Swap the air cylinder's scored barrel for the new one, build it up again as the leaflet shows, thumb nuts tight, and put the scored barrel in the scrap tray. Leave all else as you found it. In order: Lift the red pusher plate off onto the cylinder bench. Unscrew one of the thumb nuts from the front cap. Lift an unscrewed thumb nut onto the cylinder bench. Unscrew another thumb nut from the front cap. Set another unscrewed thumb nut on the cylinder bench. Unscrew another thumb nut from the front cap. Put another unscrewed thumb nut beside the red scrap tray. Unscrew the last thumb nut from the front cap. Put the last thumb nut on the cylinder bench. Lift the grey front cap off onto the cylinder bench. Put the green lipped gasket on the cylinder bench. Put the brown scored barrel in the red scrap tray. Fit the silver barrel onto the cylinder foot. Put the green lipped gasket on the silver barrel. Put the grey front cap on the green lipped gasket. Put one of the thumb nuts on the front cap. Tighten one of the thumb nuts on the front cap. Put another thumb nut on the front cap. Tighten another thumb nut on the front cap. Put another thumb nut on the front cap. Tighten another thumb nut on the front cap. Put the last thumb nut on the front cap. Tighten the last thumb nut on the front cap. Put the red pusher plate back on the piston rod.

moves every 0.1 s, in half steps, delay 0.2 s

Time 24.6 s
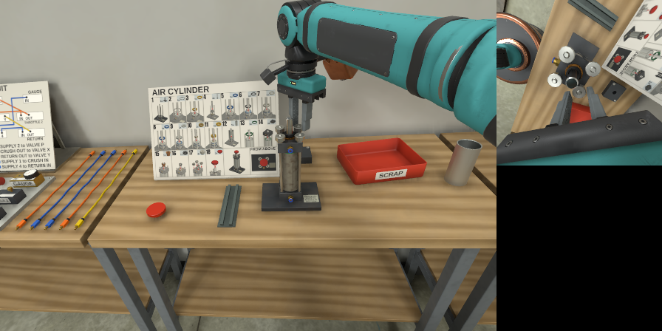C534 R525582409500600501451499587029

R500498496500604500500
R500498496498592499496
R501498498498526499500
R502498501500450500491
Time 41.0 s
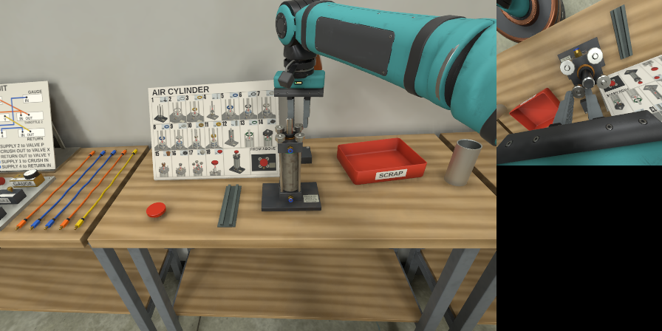C534 R525581410500600501403500524022

R500498496500462500500
R503498495499538502510
R505498496499604502506
R506498494497636501500
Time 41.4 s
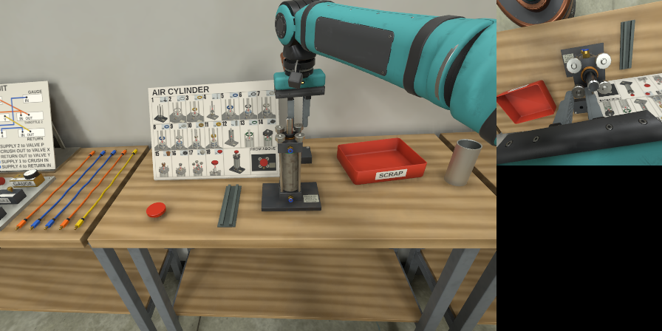C534 R524581410500600501400500500022

R505498496498646499500
R505498496498648499500
R505498496500648500500
R504498493500648500500
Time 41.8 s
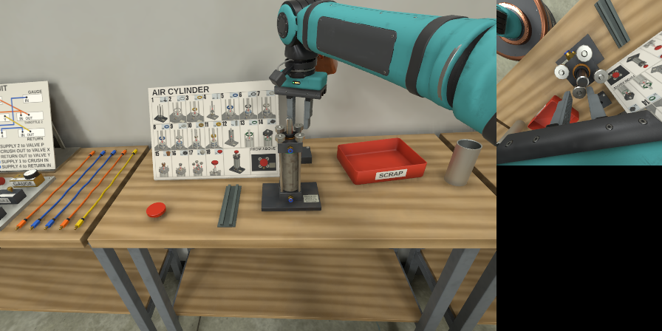C534 R525581410500600500425500566028

R502498492500650500500
R501498494498634499497
R500496496498556499500
R500498500498466499493
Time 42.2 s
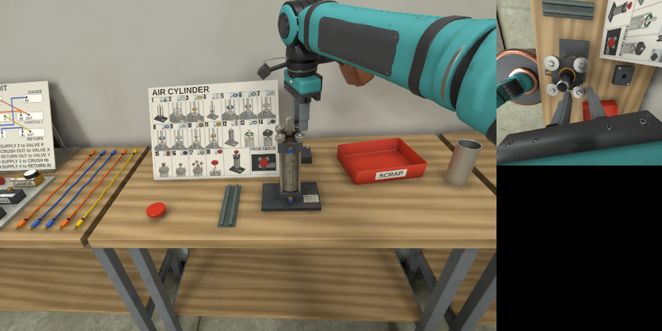C534 R525581409500600501498499600027

R501498503500396500500
R499498502500364500500
R499498502500354500500
R497498501500350500494
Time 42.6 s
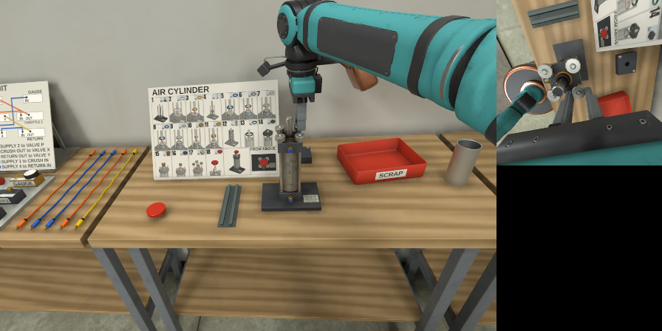C534 R525581409500600500485500599023

R497498501500350500500
R496498500500350500500
R497498498500350500500
R498498496499366502490
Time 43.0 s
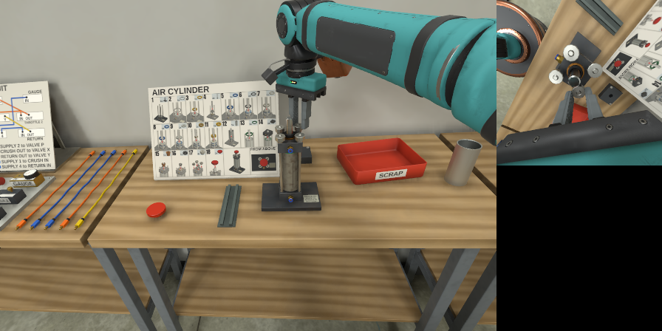C534 R525581410500600500417500556022

R500498496499444502500
R503498495499534502510
R505498496499604502506
R505498496500636500500
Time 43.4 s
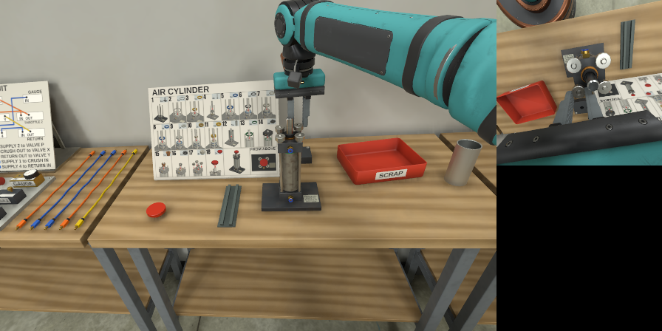C534 R524581410500600500400500499023

R505498496500646500500
R505498496500648500500
R504498493500650500500
R503498495500650500500
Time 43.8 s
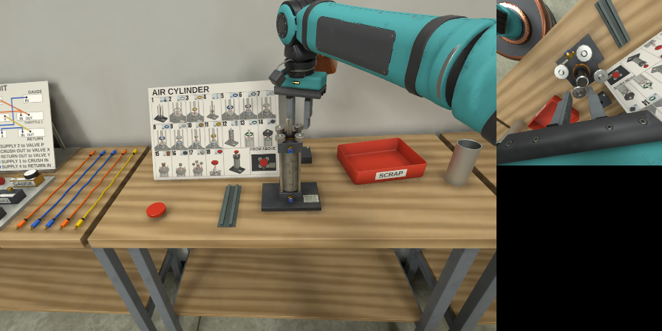C534 R525581410500600500425500566028

R501498494498650499500
R501498494498634499497
R502498497498556499500
R501498498500466500493
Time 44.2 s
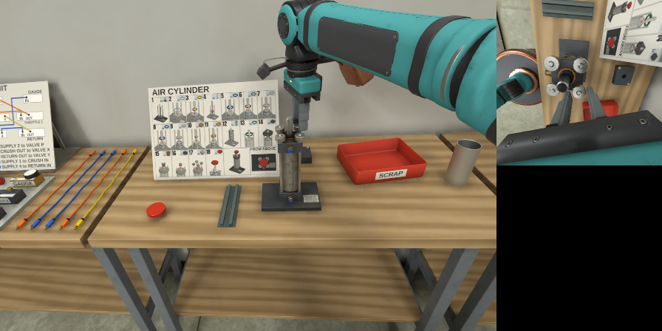C534 R525581409500600501498499600028

R502498501500394500500
R501498503500362500500
R499498502500352500500
R499498502500350500494
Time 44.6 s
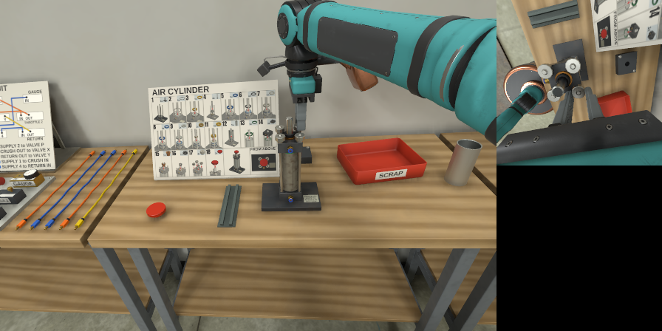C534 R525581409500600500485500599023

R497498501500350500500
R496498500502350501500
R497498498502350501500
R497498498502364501490
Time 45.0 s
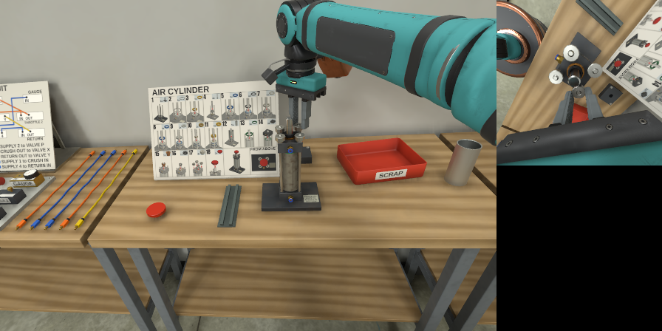C534 R525581410500600500417500556022

R499498497500442500500
R502498497499532502510
R505498496499604502506
R508498495500636500500
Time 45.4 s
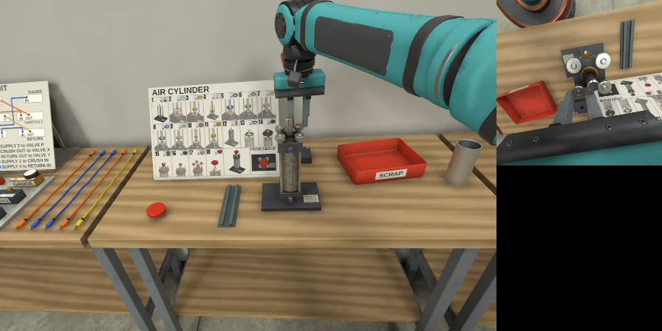C534 R524581410500600500400500500022

R508498495500646500500
R505498496500648500500
R503498495500650500500
R501498494500650500500
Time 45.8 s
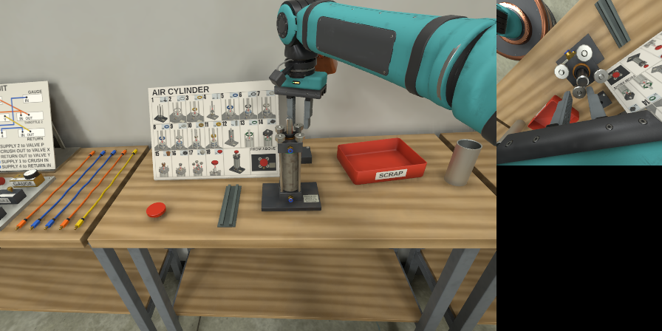C534 R525581410500600500425500566028

R501498494498650499500
R501498494498634499497
R502498497498556499500
R501498498500466500492
